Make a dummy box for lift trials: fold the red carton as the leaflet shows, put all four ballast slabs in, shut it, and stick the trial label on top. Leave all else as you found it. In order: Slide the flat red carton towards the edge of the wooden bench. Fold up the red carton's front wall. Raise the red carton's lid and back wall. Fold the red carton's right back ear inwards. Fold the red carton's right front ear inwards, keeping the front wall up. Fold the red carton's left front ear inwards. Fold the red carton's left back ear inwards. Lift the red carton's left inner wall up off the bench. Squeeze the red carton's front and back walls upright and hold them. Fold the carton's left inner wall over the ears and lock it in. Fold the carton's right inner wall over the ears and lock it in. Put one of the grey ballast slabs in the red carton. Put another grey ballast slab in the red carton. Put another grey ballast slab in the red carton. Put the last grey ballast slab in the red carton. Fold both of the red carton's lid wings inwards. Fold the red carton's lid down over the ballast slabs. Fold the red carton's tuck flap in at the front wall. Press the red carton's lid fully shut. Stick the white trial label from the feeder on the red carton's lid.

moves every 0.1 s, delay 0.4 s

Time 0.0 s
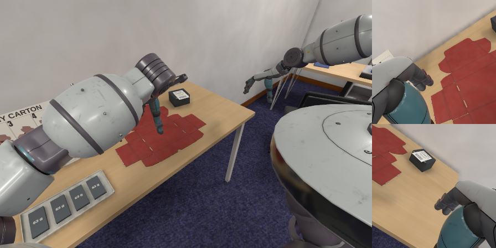C538 R597617460500600500432500573119t521486652i530630654m506630655e669506359 L463599380500600499568499427119t522514652i530370654m506370654e414569270

hold
R500498500e496495499 L500497500e499505503
R500492500e489484498 L500492500e499513507
R500484500e484473497 L500485499e500515511
R499476500e483468496 L500478499e502510512
R500472499e484467495 L500472499e503506513
R500473500e487469495 L501472500500500501500e504501511
R500478500500500501500e490473498 L501478500e504496507
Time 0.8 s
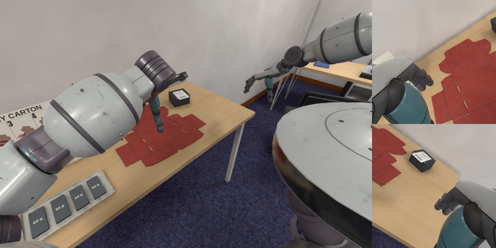C538 R598615460500600500432500573119t521486652i530630654m506630655e667503359 L463597380500600499568499427119t522514652i530370654m506370654e414571271

R500481500e492475499 L500481501e504494505
R500480500e493475499 L499480501e504493505
R500477500e492474498 L500477500e504493506
R500477500e493475499 L500478499e504493506
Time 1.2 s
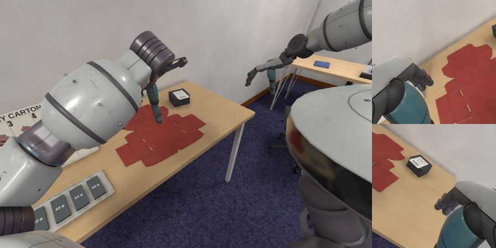C538 R597604460500600500432500573119t521486652i530630654m506630655e661490357 L463586380500600500568500427119t522514652i530370654m506370654e415574276

R500478500e495476499 L500479500e505493506
R500479500e498478500 L500479500e505493506
R500479501e499478500 L500479501e506495507
R500481501e500479502 L500482501e507498508
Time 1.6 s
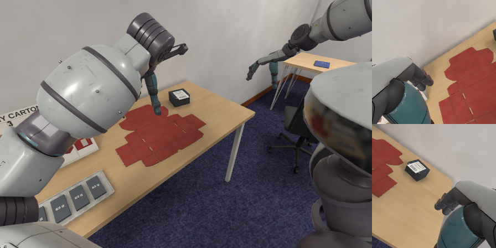C538 R598595460499600500432500573119t521486652i530630654m506630655e658480356 L463577380500600500568500427119t522514652i530370654m506370654e416571278

R499487500e500481505 L500488501e507502507
R499495500500500499500e499489505 L499496501e506510507
R499501500e499497503 L499502500499500500500e504511506
Re499501500 L500503500
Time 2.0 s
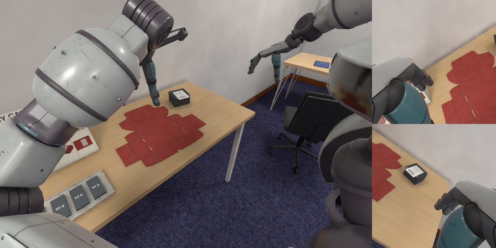C538 R598586460499600500432500573119t521486652i530630654m506630655e656471356 L463568380500600500568500427119t522514652i530370654m506370654e419568280

L500498500500500500500
hold
hold
B500498499
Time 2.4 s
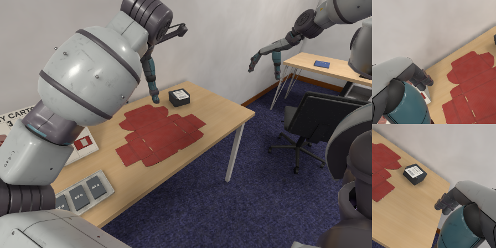C538 R597585460500600500432500573119t521486652i530630654m506630655e656466358 L463567380500600499568499427119t522514652i530370654m506370654e421572283

B501493498
B503486496
R502501502 B504480494
B505474492
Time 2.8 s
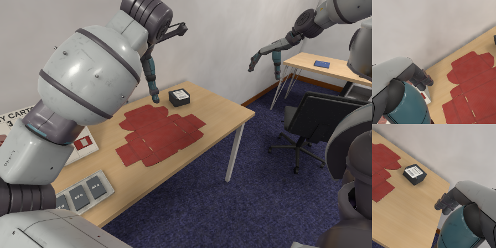C538 R597584460500600500432500573119t521486652i530630654m506630655e656466358 L463567380500600499568499427119t522514652i530370654m506370654e421572283

B505470491
B506466490
B506464490
B506462489
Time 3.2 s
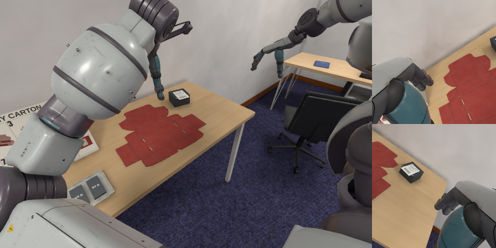C538 R602584463500600500432500574119t521486652i530630654m506630655e660466361 L466567385500600499567499426119t522514652i530370654m506370654e424572289

B506462489
B507463489
B506466490
B505469491
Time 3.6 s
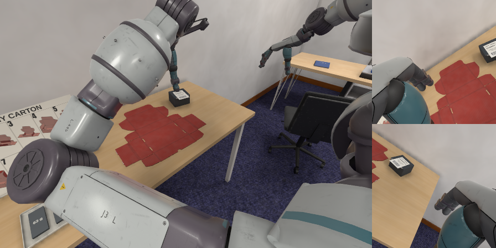C538 R616584473500600500434500576119t521486652i530630654m506630655e671466369 L479567399500600499565499424119t522514652i530370654m506370654e433571304

B505473492
B504478494
B503484495
B502491497
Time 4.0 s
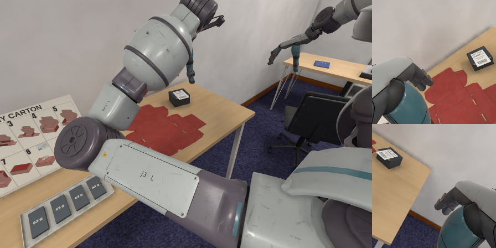C538 R634585486500600500437500578119t521486652i530630654m506630655e684466379 L494567417500600499563499422119t522514652i530370654m506370654e444571321

hold
hold
hold
Rt511506502i500505498m500502500
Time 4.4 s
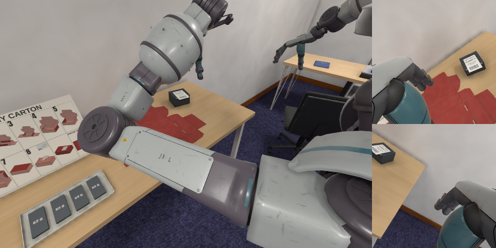C538 R643585492500600500438500579119t521486652i530630654m506630655e692466384 L502567425500600499561499421119t522514652i530370654m506370654e451571331

Rt549536500i502514494m500514498
Rt573573482i505533481m500533491
Rt561603457i507542470m500546481
Rt511608441m501539479
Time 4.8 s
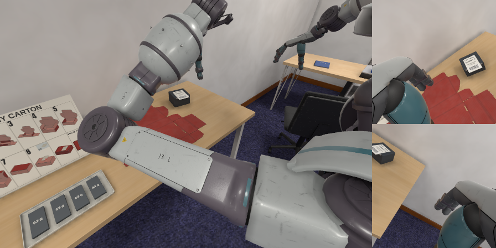C538 R643584491500600500438500579119t521486652i530630654m506630655e692466385 L501567424500600499561499421119t522514652i530370654m506370654e452571332

Rt481575456i503516485m501523484
Rt480533479m501512488
Rt488508498i500489508m500502498
Rt497492510i497435522m500459523
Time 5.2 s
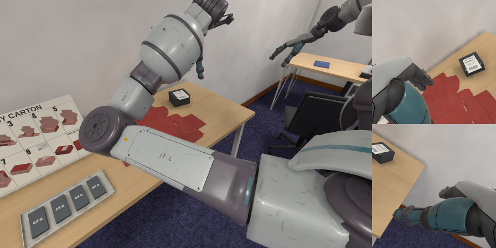C538 R643584492500600500439500579077t602570626i535665633m506670642e692466385 L502567425500600499561499421119t522514652i530370654m506370654e452571332

Rt492478522i494390494m500391516
Rt480466527i494397450m501370464
Rt472465523i497444433m501409428
Rt477478511i499487456
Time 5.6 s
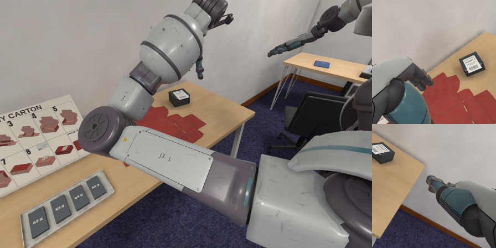C538 R643584492500600500438500579033t580623595i537665632m506685630e692466385 L502567425500600499561499421119t522514652i530370654m506370654e452571332

Rt486489504
Rt494495501i500500495m500500492
Rt498497501m500500497
Rt499498500 L500501500
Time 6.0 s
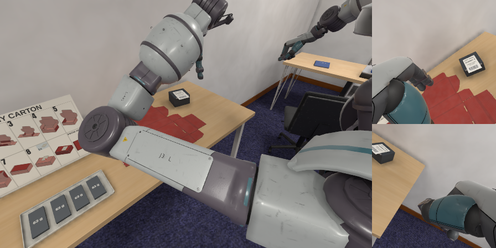C538 R643584492500600500438500579000t556588625i530551588m507550595e692466385 L502567425500600499561499421119t522514652i530370654m506370654e452571332

L499503500499502500500
L499506500497504500500
L498509501495506501500
L497513501493509501500e498499496
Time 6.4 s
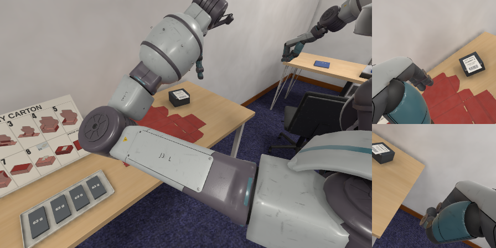C538 R643584492500600500438500579000t548580627i530552580m507550580e692466385 L502567425500600499561499421119t522514652i530370654m506370654e452571332

L495517501492512500500e496498492
L493520500491514499500e495499490
L492524500490516499500e496502492
L491526500489518499500e495502490
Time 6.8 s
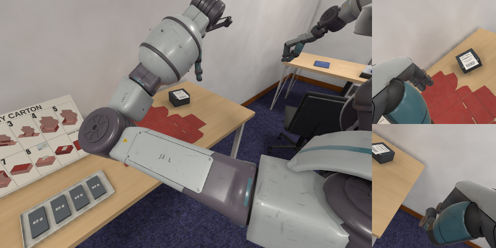C538 R643584492500600500438500579000t549579627i530552580m507550580e692466385 L502569425499600495557497418119t522514652i530370654m506370654e452572332

L490528499489520498500e495502489
L489529499490521497500e494502487
L487532498491522495500e494503486
L485532497492523494500e494503485
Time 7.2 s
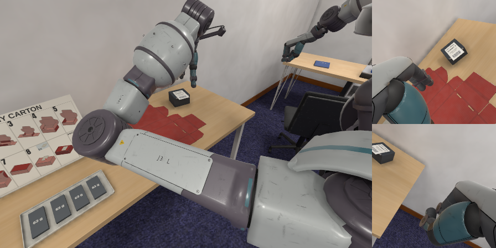C538 R643584492500600500438500579000t549579627i530552580m507550580e692466385 L499578424496598481538483409119t522514652i530370654m506370654e450572328

L484532497493524493500e494502485
L482533497494524493500e494501485
L480533497496523492500e494502484
Ri500501500 L479532497499522491500e494503483
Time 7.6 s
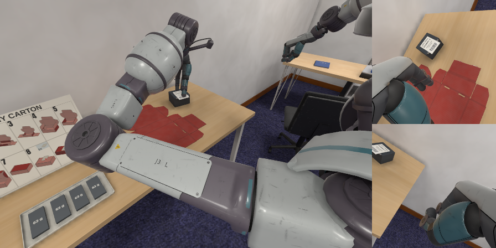C538 R643584492500600500438500579000t549579627i530552580m507550580e692466385 L494591423493594468508469405119t522514652i530370654m506370654e448573324

L478532497501521490500e494504482
L477531497503520490500e494502482
L475530497504518491500e495502483
L475529498506517492500e495502483
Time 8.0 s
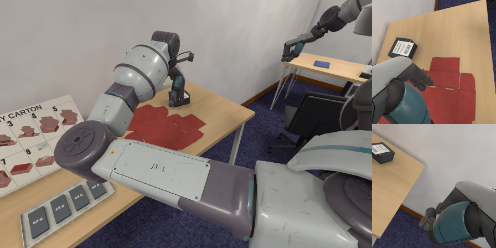C538 R643584492500600500438500579000t549579627i530552580m507550580e693466385 L486604422490593463473462412119t522514652i530370654m506370654e445573318

Ri500499500 L474527499508515492500e495501483
L474526499509513493500e496503485
L473523499509511494500e497503485
L475522499509509495500e497502486
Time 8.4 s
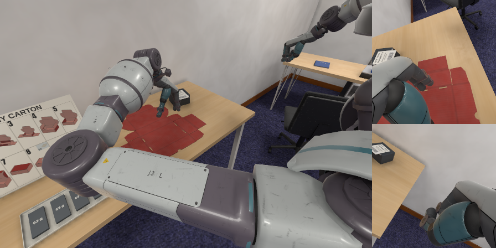C538 R643584492500600500438500579000t548579627i530553580m507550580e693466385 L477617421493595469445471422119t522514652i530370654m506370654e443574311

L475521498509507497500e497502486
L477519498509506498500e497501487
L478515499509505498500e498501489
L480514499508504499500e498500491
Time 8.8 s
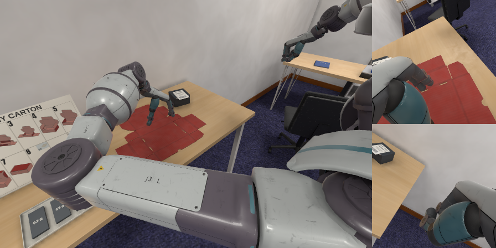C538 R643584492500600500438500579000t548579627i530552580m507550580e693466385 L468626421498598480430484430119t522514652i530370654m506370654e441575305

L483511499507503500500e498500492
L487509499505502500500e499501493
L490506499504501500500e499500496
L494503500
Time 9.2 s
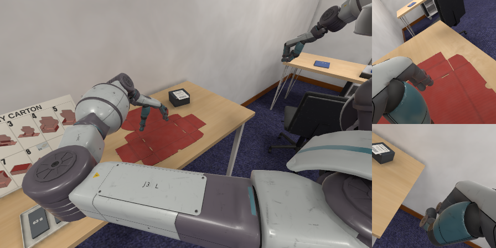C538 R643584492500600500438500579000t548579627i530552580m507550580e692466385 L457634422501600494423497436119t522514652i530370654m506370654e440576300

hold
hold
hold
hold
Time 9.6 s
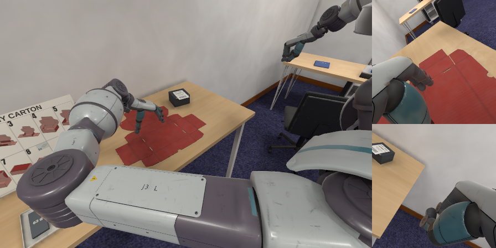C538 R643584492500600500438500579000t548579627i530552580m507550580e693466385 L452638422502600501421502438119t522514652i530370654m506370654e440576298

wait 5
R501501501500500501500
R502502502501501502500
R503503502501501502500
R503503503501502503500
R503503503501502504500
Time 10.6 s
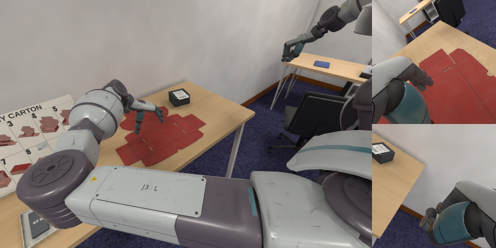C538 R643584492500600500438500579000t548579627i530552580m507550580e692466385 L452638422501600501421502438119t522514652i530370654m506370654e439576298

R504504504502502504500
R505506505502502504500
R505507505502503505500
R505508506502504506500
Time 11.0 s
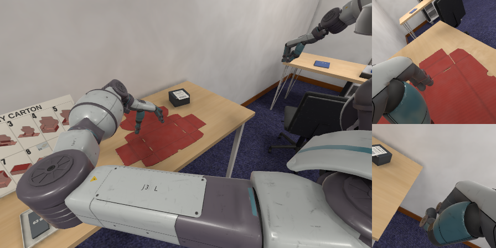C538 R644585493496600501440497580000t548579627i530552580m507550580e696467385 L452638422502600501421502438119t522514652i530370654m506370654e439576298

R505509506502504507500
R505511506502504507500
R505512507503504507500
R504514507503505507500
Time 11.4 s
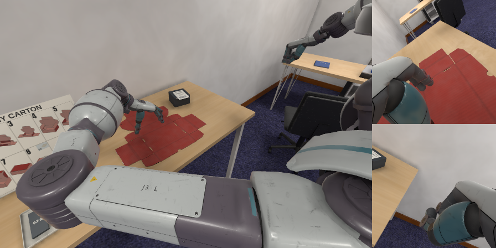C538 R645588495490599504443491582000t548579627i530552580m507550580e702472386 L452638422502600501421502438119t522514652i530370654m506370654e440576298

R503515507502505508500
R502517507502505508500
R501519507502505508500
R499521507501506508500
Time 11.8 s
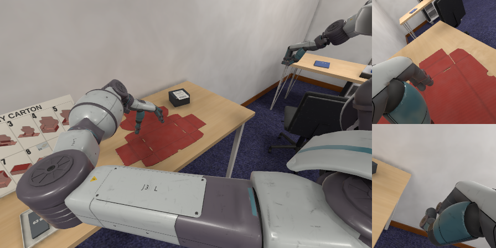C538 R647591497482598508449484584000t548579627i530552580m507550580e712480386 L452638422502600501421502438119t522514652i530370654m506370654e440576298

R497522506501506508500
R494524506501506508500
R491525505501506508500
R489527505500506508500e518542512
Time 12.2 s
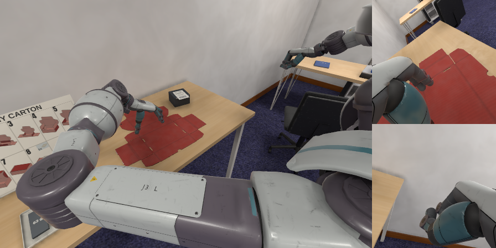C538 R647599501471595513458476587000t548579627i530552580m507550580e723492389 L452638422502600501421502438119t522514652i530370654m506370654e440576298

R486528504499506507500e516544513
R482529503498506507500e513545515
R478530502498505506500e511547516
R473531500498505506500e509549517
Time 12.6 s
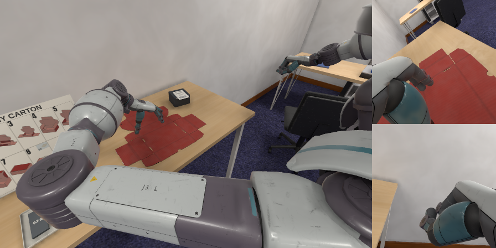C538 R644607503462591516468471590000t548579627i530552580m507550580e731506392 L452638422502600501421502438119t522514652i530370654m506370654e440576298

R469531498497504505500e505551519
R465530496496503505500e502549519
R461530495496503504500e496547522
R457529492496502504500e492547523
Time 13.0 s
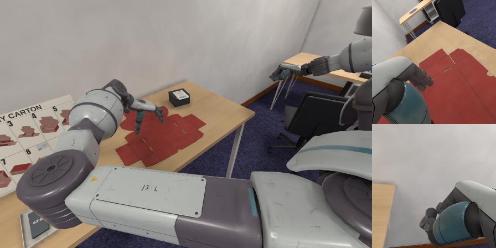C538 R636620504454587517478471593000t548579627i530552580m507550580e737524398 L452638422501600501421502438119t522514652i530370654m506370654e439576298

R453527490495501503500e490546523
R450524487495500503500e486546524
R447524484495499501500
R445522481495498501500
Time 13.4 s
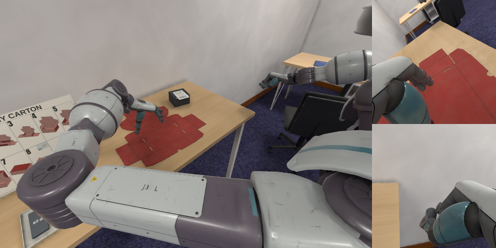C538 R623631503449585514484474595000t548579627i530552580m507550580e737544406 L452638422501600501421502438119t522514652i530370654m506370654e439576298

R443518479495497500500
R442516476495496499500e469535527 L500500500
R440513473495495498500e467532527
R440509470496494498500e463528527
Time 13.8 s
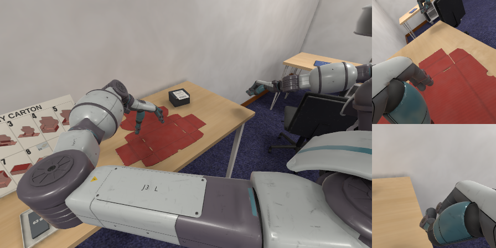C538 R603642498446584508485481597000t548579627i530552580m507550580e732563416 L452638422501600501421502438119t522514652i530370654m506370654e439576298

R441509467495494497500e462526526
R443505465496493497500e459522525
R444503463497492496500e458518524
R447501461498491495500e456515523
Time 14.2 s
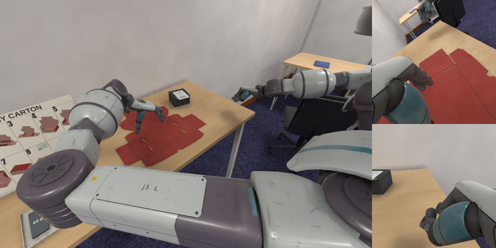C538 R575649487447585498479489597000t548579627i530552580m507550580e720577428 L452638422501600501421502438119t522514652i530370654m506370654e439576298

R449499460498490494500e455512522
R453498459498490494500e454509520
R456497459499490494500e454507518
R460497459500490493500e454503517
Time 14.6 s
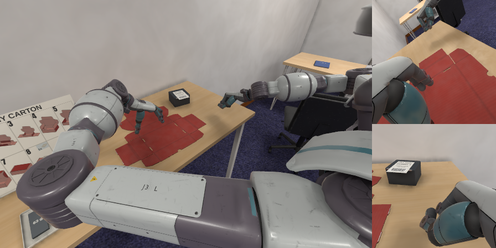C538 R552651472452587488468495595000t548579627i530552580m507550580e704587438 L452638422501600501421502438119t522514652i530370654m506370654e439576298

R464497458501490492500e454500516
R468497459501489492500e455497514
R472498460502489492500e456496512
R477499462502490491500e456495510
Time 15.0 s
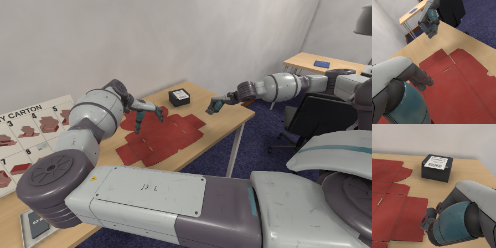C538 R534651455462590481455500589000t548579627i530552580m507550580e685591447 L452638422501600501421502438119t522514652i530370654m506370654e440576298

R480499464503490491500e458493509
R483499466503490491500e460491507
R486500468504490491500e462490506
R489500471504491491500e463489504
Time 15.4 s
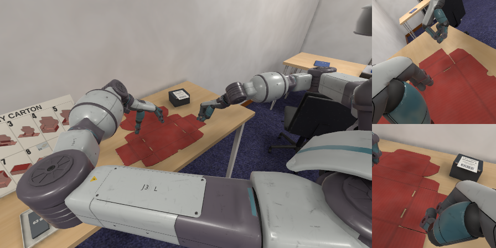C538 R521650439475594478443504582000t548579627i530552580m507550580e667590453 L452638422502600501421502438119t522514652i530370654m506370654e439576298

R492501473504491491500e466490503
R493499476504492491500e467489502
R495501478504493492500e470490501
R496500481504493493500e474488501
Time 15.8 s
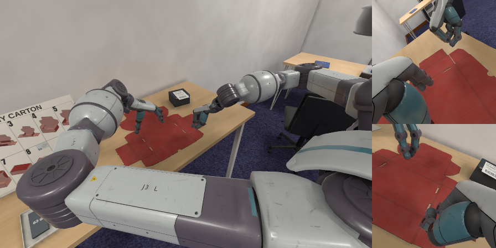C538 R515650426490598481433508574000t548579627i530552580m507550580e650587456 L452638422501600501421502438119t522514652i530370654m506370654e439576298

R498500483504493493500
R498499485504494494500
R499500487503495494500
R499500489503496495500e482491499
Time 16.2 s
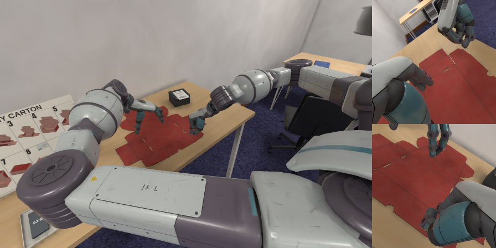C538 R513650416504599486426512567000t548579627i530552580m507550580e637583457 L452638422502600501421502438119t522514652i530370654m506370654e440576298

R499499492503497496500e484490499
R500499493503497496500e486491499
R500500495502497497500
R500499496501498498500
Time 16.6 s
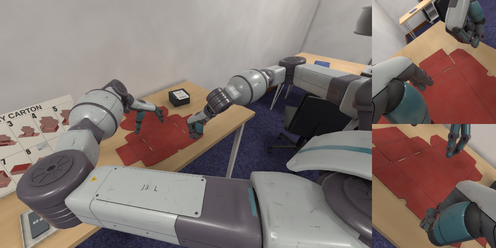C538 R513650411513599492422516561000t548579627i530552580m507550580e629580457 L452638422502600501421502438119t522514652i530370654m506370654e439576298

R500500497
hold
hold
hold
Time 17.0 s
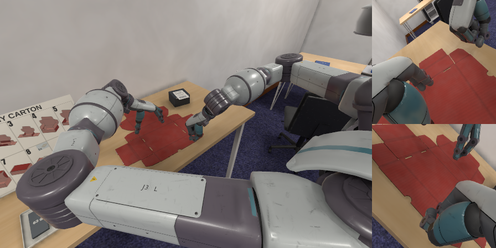C538 R513650408518598496421517559000t548579627i530552580m507550580e623577457 L452638422502600501421502438119t522514652i530370654m506370654e439576298

hold
hold
R501500501
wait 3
R499514501500502500500 L500523501
R499528501500505500500 L501546501e503520504
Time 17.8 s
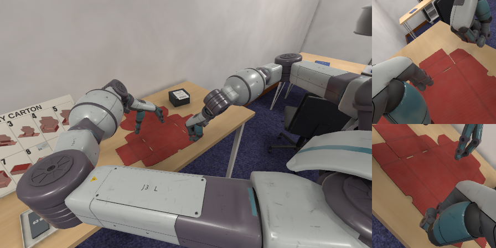C538 R513650408518598496421517558000t548579627i530552580m507550580e622576457 L452638422502600501421502438119t522514652i530370654m506370654e439576298

R499537501500507499500 L501558501e504524505
R498532502501507500500 L499547502e504519504
R499524502 L500532500e503515503
R500515500 L501520499e502510502
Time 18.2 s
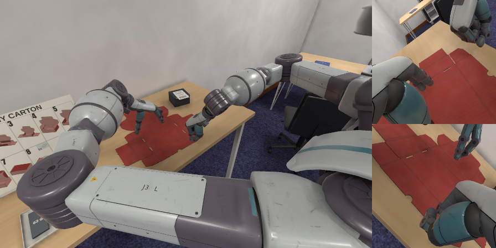C538 R513651408518598496421517559000t548579627i530552580m507550580e622577457 L452640422501600502421502438119t522514652i530370654m506370654e440577298

R501509499500500500500 L501515499e502507501
R500508500t498501500 L500519500e502507502
L500520500499501500500
Rt498500502i500501500 L499519499t501498501
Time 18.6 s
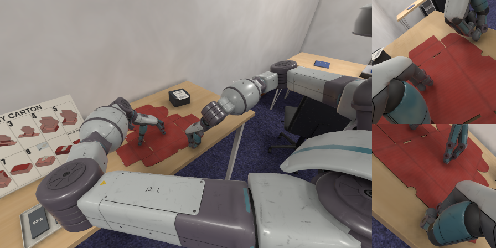C538 R513664409519598495426518565000t548579627i530552580m507550580e620585455 L453660422502600501421502438119t522514652i530370654m506370654e441585300

Lt501497501
Rt498499503 Lt501496501m500498502
R499505501 L499519499m500497502
R499503500t497499504 L499520499
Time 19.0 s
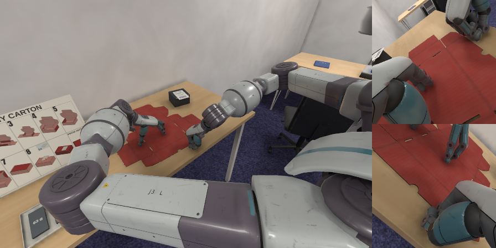C538 R513666408517598495426516566000t548580624i530553580m507550580e620587455 L453660422502600503421503438119t521516651i530370654m506371653e442586300

R498501499 L499522499t501495502
R496500501t497499504 L499524499
R494501505t497499504 L499525499t501494502
R492502509e497495500 L499526499m500497502
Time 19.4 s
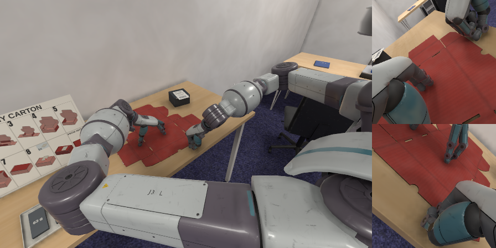C538 R513666408517598495426516566000t547580624i530554580m507550580e621587455 L453660422501600503421503438119t521516651i530370654m506371654e441586300

R491503511t498500501e497495500 L500527499t501494502
Rt498501500 Lm500496502
R496504505499501499500 L500528499t501493502
Rt498502499
